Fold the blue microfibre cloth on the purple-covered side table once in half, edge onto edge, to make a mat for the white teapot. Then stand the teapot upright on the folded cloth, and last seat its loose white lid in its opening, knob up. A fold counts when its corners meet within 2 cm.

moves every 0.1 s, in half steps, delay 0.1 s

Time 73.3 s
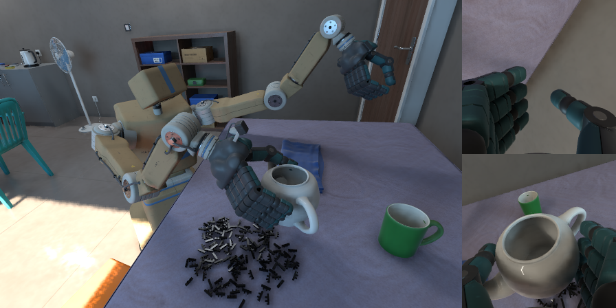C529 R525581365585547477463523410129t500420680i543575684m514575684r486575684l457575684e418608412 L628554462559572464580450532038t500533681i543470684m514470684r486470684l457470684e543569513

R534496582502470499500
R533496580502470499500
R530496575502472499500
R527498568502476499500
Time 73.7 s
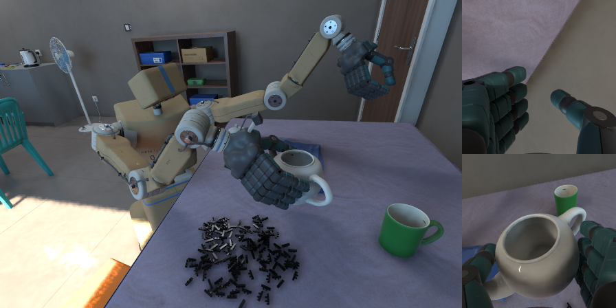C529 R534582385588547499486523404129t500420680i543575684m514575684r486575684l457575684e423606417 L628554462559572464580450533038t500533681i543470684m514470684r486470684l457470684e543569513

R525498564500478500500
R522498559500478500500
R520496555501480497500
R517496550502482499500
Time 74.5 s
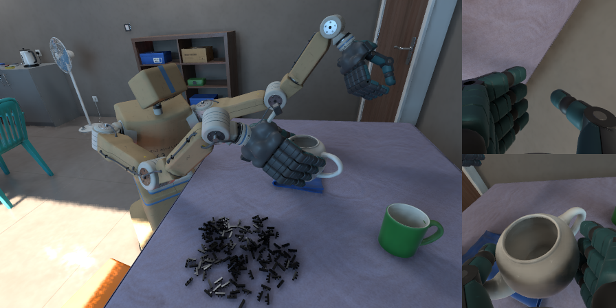C529 R544583406586547522512523403129t500420680i543575684m514575684r486575684l457575684e429603422 L628554462559572464580450533038t500533681i543470684m514470684r486470684l457470684e543569513

R498494508502498499500
R494494501
hold
hold
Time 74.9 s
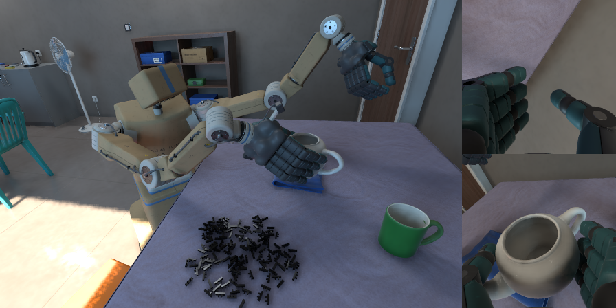C529 R546583409585547524515523404129t500420680i543575684m514575684r486575684l457575684e430602423 L628554462559572464580450532038t500533681i543470684m514470684r486470684l457470684e543569513

R497496502 L497498502
Re502486503 Le499500494
Re498480505 L496498500e499500498
R494494501e496476509 L494498501e499498503
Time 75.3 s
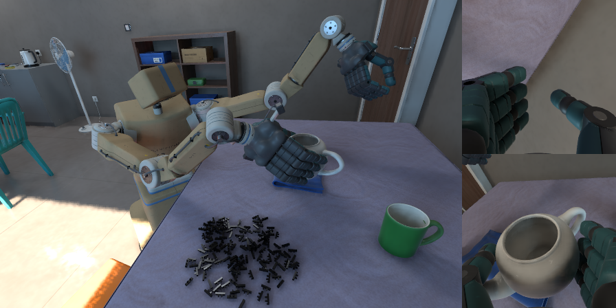C529 R546584408585547524515523404129t500420680i543575684m514575684r486575684l457575684e430602423 L629554462559572464580450532038t500533681i543470684m514470684r486470684l457470684e543569513

Re494474510 Le501498506
R495498503e493470513 L497500502500500500500e499494507
Re494466515 Le499490510
R495496503501500502500e493462516 Le499490510
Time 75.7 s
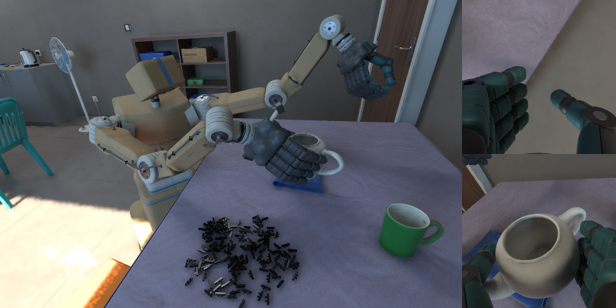C529 R546584409585547525515523404129t500420680i543575684m514575684r486575684l457575684e427597426 L628554462560572464580450533038t500533681i543470684m514470684r486470684l457470684e544568518

Re493462513 Le498490508
Re493464513 L496498500e497490506
R495496503e493464513 Le497488506
R494492506e495462512 L495494503e496488505
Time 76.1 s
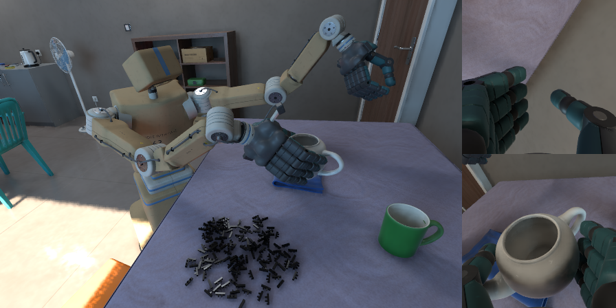C529 R546584408585547525515523404129t500420680i543575684m514575684r486575684l457575684e426593428 L628554462560572464580450533038t500533681i543470684m514470684r486470684l457470684e544566521

Re497464511 Le495488503
R492492502e498468508 Le495490498
Re498474505 L496494500
hold
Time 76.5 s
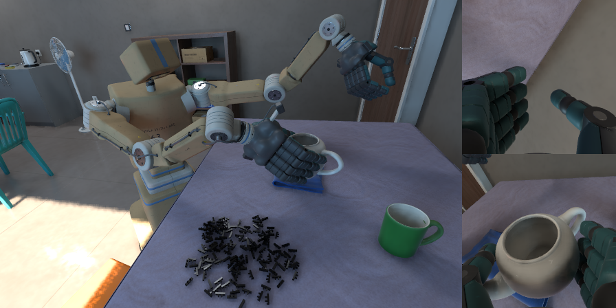C529 R545584408585547524515523404129t500420680i543575684m514575684r486575684l457575684e424588431 L628554462560572464580450533038t500533681i543470684m514470684r486470684l457470684e544564525

L495494503
hold
hold
hold
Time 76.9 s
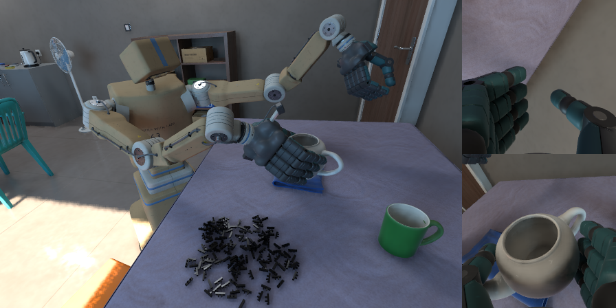C529 R546584408585547525515523404129t500420680i543575684m514575684r486575684l457575684e424588431 L628554462559572464580450533038t500533681i543470684m514470684r486470684l457470684e544564525

hold
R499498519501494497500
R504504537501488497500
R507508544500488500500t500518503r500489502
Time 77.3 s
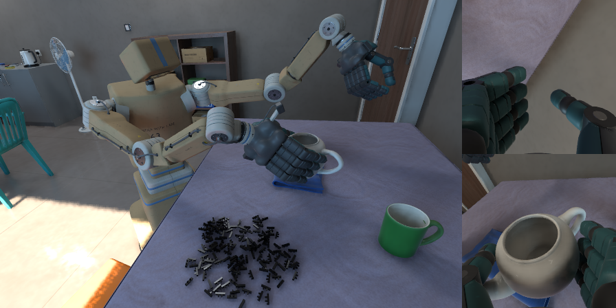C529 R546585412584547528519523405128t500420680i543575684m514575684r486575684l457575684e425589432 L628554462559572464580450533038t500533681i543470684m514470684r486470684l457470684e544563525

R505506545500488500500
R505506545500486500500
R504508544502486499500
R504512544501488497500
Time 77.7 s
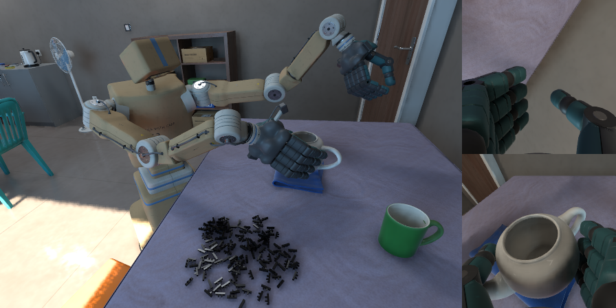C529 R549587420581547535527523406129t500420680i543575684m514575684r486575684l457575684e427589434 L628554462559572464580450533038t500533681i543470684m514470684r486470684l457470684e544563525

R502514540499492498500
R501516534500494500500
R499518526
R496518514503496501500
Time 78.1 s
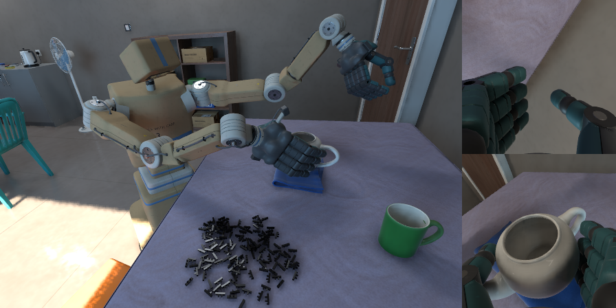C529 R551592427579546539533522408129t500420680i543575684m514575684r486575684l457575684e428591437 L628554462559572464580450533038t500533681i543470684m514470684r486470684l457470684e544563525

R495512507
R495502503500500500500
hold
hold
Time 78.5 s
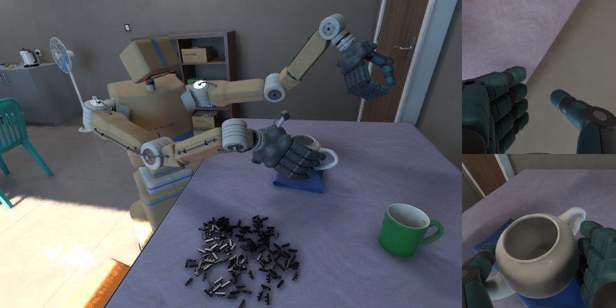C529 R551595428579546540533523408129t500420680i543575684m514575684r486575684l457575684e429593438 L628554462559572464580450533038t500533681i543470684m514470684r486470684l457470684e544563525

hold
R495498503t500513502i500493501m500493501r500491501l500493501
Rt500504501i500498500m500498500r500497500l500498500
Rt500499500i500501500m500501500r500501500l500501500
Rt500499500i500502500m500502500r500502500l500502500
Rt500499500i500502500m500502500r500502500l500502500
Rt500498500i500502500m500502500r500502500l500502500
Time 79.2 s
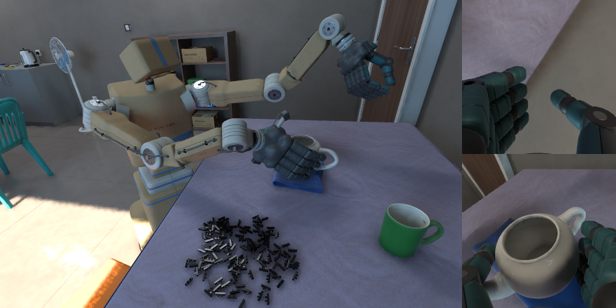C529 R551595428579546540533523408134t500418680i543577684m514577684r486577684l457577684e429593438 L628554462559572464580450533038t500533681i543470684m514470684r486470684l457470684e544563525

Rt500495500i500506500m500506500r500505500l500506500
Rt500491501i500511500m500511500r500508501l500511500
Rt500488501i500510501m500510501r500515500l500510501
Rt500491501
Ri500505500m500505500l500505500
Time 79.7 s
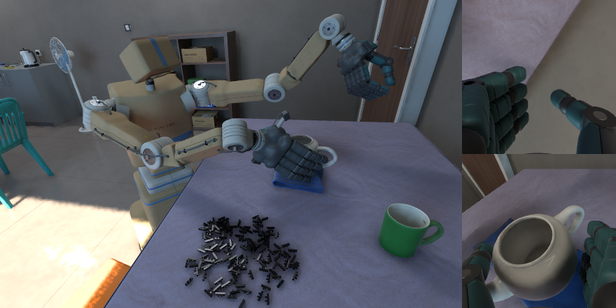C529 R551595428579546540533523409154t500408681i543588684m514588684r486588684l457588684e429593438 L628554462559572464580450533038t500533681i543470684m514470684r486470684l457470684e544563525

Rt500497500i500504500m500504500l500504500
hold
Ri500502500m500502500l500502500
hold
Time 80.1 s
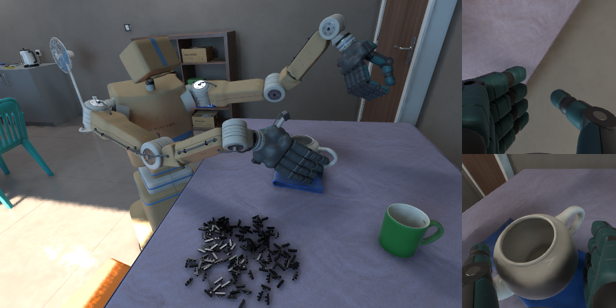C529 R551595428579546540533523409156t500403680i543593684m514593684r486593684l457593684e429593438 L628554462559572464580450533038t500533681i543470684m514470684r486470684l457470684e544563525

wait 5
R493494504
R486484499
R478474494
R470462487
R463454484
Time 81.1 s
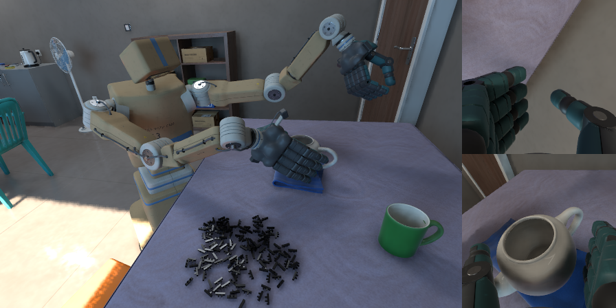C529 R549593427579546540533523408156t500403680i543594684m514594684r486594684l457594684e428593437 L628554462559572464580450533038t500533681i543470684m514470684r486470684l457470684e544563525

R452448479
R443446477
R437446469
R434448468
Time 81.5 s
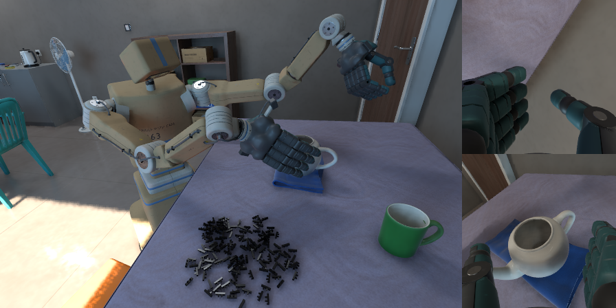C529 R538582422579546540533523408156t500403680i543594684m514594684r486594684l457594684e422593430 L628554462559572464580450533038t500533681i543470684m514470684r486470684l457470684e544563525

R429456464500500500500
R430462461500502500500
R432474453500508500500
R434482448500512500500
